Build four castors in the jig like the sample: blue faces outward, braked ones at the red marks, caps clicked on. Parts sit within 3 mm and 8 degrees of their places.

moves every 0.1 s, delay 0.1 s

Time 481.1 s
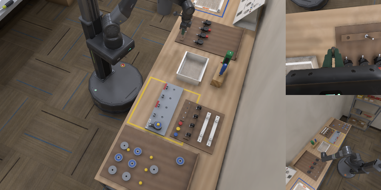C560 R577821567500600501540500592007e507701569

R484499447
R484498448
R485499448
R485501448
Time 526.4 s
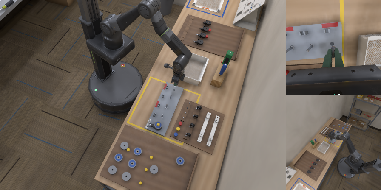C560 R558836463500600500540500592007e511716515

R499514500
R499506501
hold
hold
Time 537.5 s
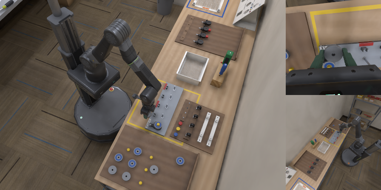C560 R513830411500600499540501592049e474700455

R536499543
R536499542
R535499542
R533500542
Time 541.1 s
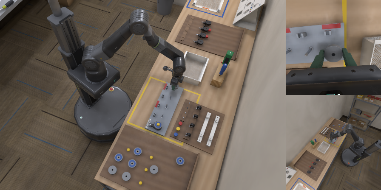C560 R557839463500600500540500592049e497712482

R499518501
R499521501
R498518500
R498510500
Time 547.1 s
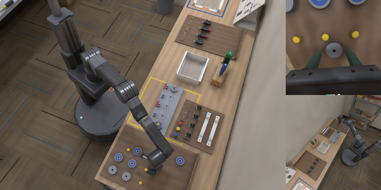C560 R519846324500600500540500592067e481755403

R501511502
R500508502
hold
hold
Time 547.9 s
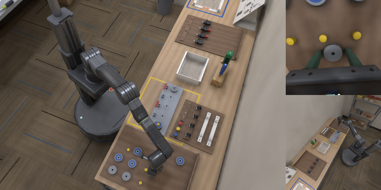C560 R519850324500600500540500592055e482758402

hold
hold
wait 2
R499493502
R499484502
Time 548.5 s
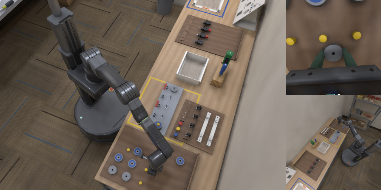C560 R519850324500600500540500592049e482757402

R501471505
R503463512
R506464526
R510471539
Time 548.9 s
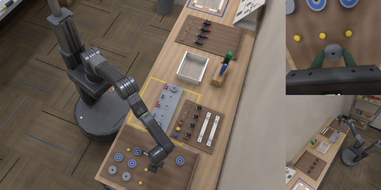C560 R520836330500600500540500592049e481744408

R513481548
R513490552
R513495552
R514496551
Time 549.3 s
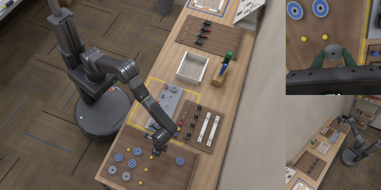C560 R526831351500600500540500592049e482728421

R514498551
R514500552
R513500552
R513499552
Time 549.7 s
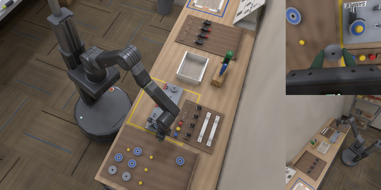C560 R532831374500600500540501592049e484719434

R512498552
R512498552
R511499551
R511500551
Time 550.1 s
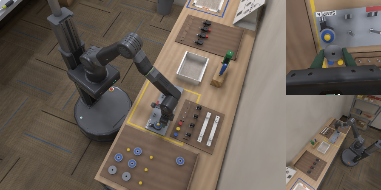C560 R538830397500600499540501592049e486712446

R512498551
R513498551
R513498552
R514499552
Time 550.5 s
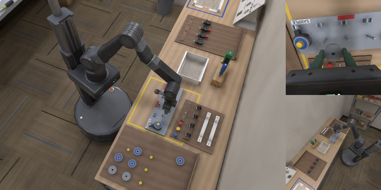C560 R543830419500600500540501592049e488708459

R514498550
R512500548
R510504541
R507509533
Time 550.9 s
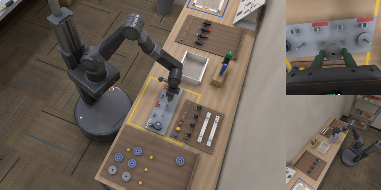C560 R549831440500600499540501592049e490707470

R503511519
R500510506
R499506500
hold
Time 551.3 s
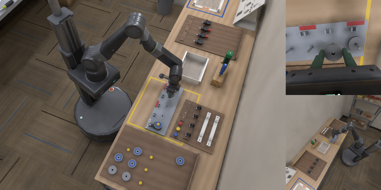C560 R550835445500600500540500592049e492709472

hold
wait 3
R498499498
hold
hold
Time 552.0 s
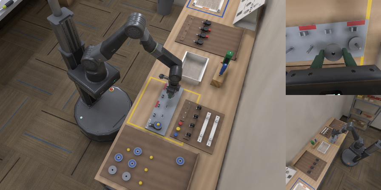C560 R550835445500600500540500592049e492709472

hold
R499500501
R499501501
R499502501
R499503500
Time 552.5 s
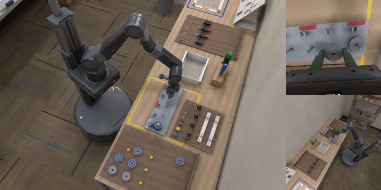C560 R550836445500600500540500592049e493709472

R499503500
R499503500
R499504500
R499504500
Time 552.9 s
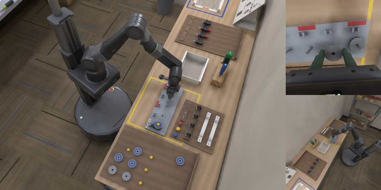C560 R550838445500600500540500592049e494710472

hold
hold
hold
R499505500
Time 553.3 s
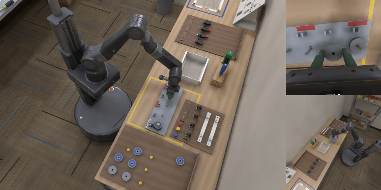C560 R550839445500600500540500592049e494711472

R499511500
R499518501
R498521502
R499517501
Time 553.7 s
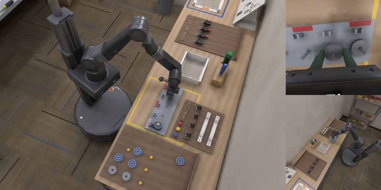C560 R550846445500600500540500592049e498715471

R499510501
R498505501
R498502502500500500514
R498502502500500500512
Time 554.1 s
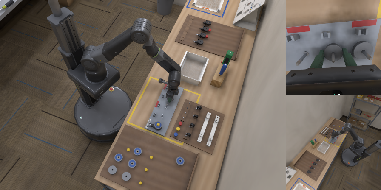C560 R550848445500600499540501592049e499716471

hold
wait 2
R499501500
hold
hold
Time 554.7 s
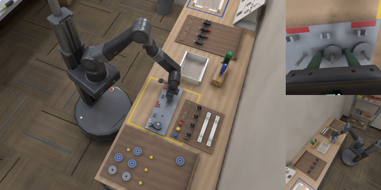C560 R550849446500600500540500592061e500716471

R499495499
R499487499
R499472499
R498461497500500500506
R493462488
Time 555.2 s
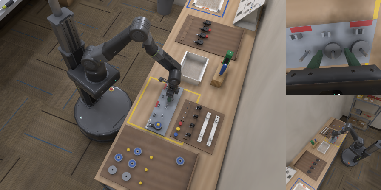C560 R550841445500600500540500592061e494711472

R486470476
R480480463
R475489455
R472495453
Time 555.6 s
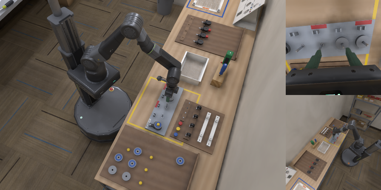C560 R544829433500600500540500592067e486705465

R470497454
R471499454
R473500454
R475500455
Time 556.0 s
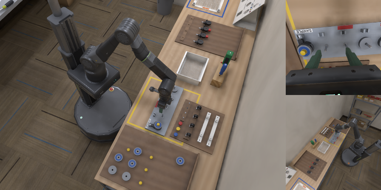C560 R532829412500600500540500592067e481705454

R476501456
R475501456
R473500455
R472500453
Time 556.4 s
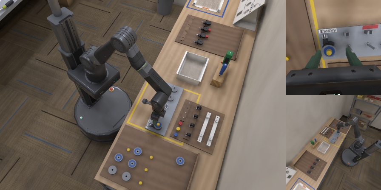C560 R521829392500600500540500592067e477707442

R472501452
R471500452
R471499453
R473499455
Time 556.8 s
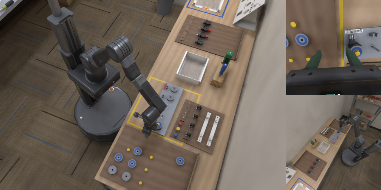C560 R509829370500600500540500592067e472712430

R476500457
R476500457
R474499456
R473497456
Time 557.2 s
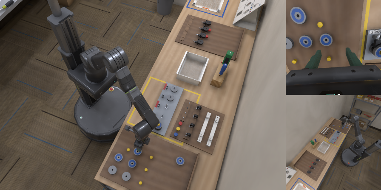C560 R498829351500600500540500592067e467718418

R473497456
R475499456
R478502456
R479511457
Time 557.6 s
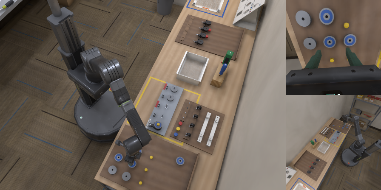C560 R487829330500600500540500592067e462728407

R479520462
R484528473
R490530485
R496525495
